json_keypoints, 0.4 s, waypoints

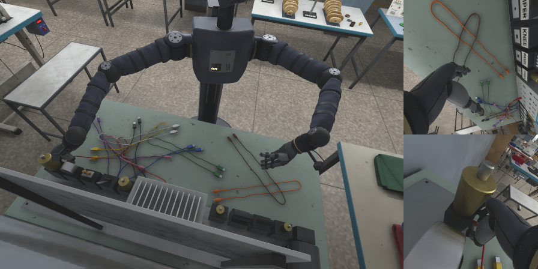R 536 -730 30, 23 -6 -97, -24 -97 0, 1, tips 15 35 106, 18 57 108, 6 45 63, -10 43 56, -22 42 51. L 605 138 154, -5 -94 -34, -2 -34 94, 96, tips 15 12 123, 21 -106 124, 4 -106 125, -13 -107 122, -28 -104 102. Base. Camera 953 -179 862, -57 8 -82, 6 100 5
{"right": {"points": [507.7, -722.7, 146.7, 538.0, -719.7, 30.2, 533.1, -739.7, 30.2], "thumb": [15.4, 35.0, 105.7], "index": [18.4, 56.5, 108.4], "middle": [6.4, 44.7, 62.8], "ring": [-9.9, 43.5, 55.6], "little": [-21.8, 42.0, 50.9]}, "left": {"points": [611.2, 250.4, 195.0, 603.7, 118.0, 208.3, 606.2, 157.7, 99.4], "thumb": [15.1, 12.0, 123.1], "index": [21.1, -105.7, 124.2], "middle": [4.0, -106.2, 125.3], "ring": [-12.6, -106.9, 121.6], "little": [-28.2, -104.4, 102.2]}, "base": [0.0, 0.0, 0.000]}

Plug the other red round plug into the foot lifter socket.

{"right": {"points": [501.6, -720.1, 147.0, 531.7, -716.8, 30.4, 526.9, -736.8, 30.4], "thumb": [19.6, 52.7, 96.1], "index": [22.7, 38.6, 95.4], "middle": [6.3, 44.7, 62.9], "ring": [-9.9, 43.5, 55.4], "little": [-22.1, 41.9, 51.2]}, "left": {"points": [611.8, 250.6, 194.6, 604.3, 118.2, 207.9, 606.6, 158.0, 99.0], "thumb": [15.0, 12.0, 123.1]}, "base": [0.1, 0.0, 0.000]}
